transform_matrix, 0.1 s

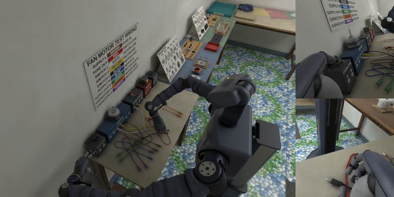R 359 -218 19, -34 -25 -91, -60 80 0, 13, tips 17 27 107, 18 67 107, 6 43 75, -10 40 66, -21 39 59. L 637 244 153, -16 -58 -80, -44 76 -47, 96, tips 15 12 123, 21 -106 124, 4 -106 125, -13 -107 122, -28 -104 102. Camera 187 613 1166, 25 -66 -70, -93 -37 1
right matrix: -0.723 -0.604 -0.335 0.359 -0.548 0.797 -0.254 -0.218 0.421 0.000 -0.907 0.019; gripper: 0.013; thumb: 0.017 0.027 0.107; index: 0.018 0.067 0.107; middle: 0.006 0.043 0.075; ring: -0.010 0.040 0.066; little: -0.021 0.039 0.059
left matrix: -0.882 -0.444 -0.158 0.637 -0.281 0.765 -0.580 0.244 0.378 -0.467 -0.800 0.153; gripper: 0.096; thumb: 0.015 0.012 0.123; index: 0.021 -0.106 0.124; middle: 0.004 -0.106 0.125; ring: -0.013 -0.107 0.122; little: -0.028 -0.104 0.102

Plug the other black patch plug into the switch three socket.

right matrix: -0.723 -0.604 -0.335 0.354 -0.548 0.797 -0.254 -0.221 0.421 0.000 -0.907 0.011; index: 0.017 0.068 0.107
left matrix: -0.882 -0.444 -0.158 0.637 -0.281 0.765 -0.580 0.244 0.378 -0.467 -0.800 0.152
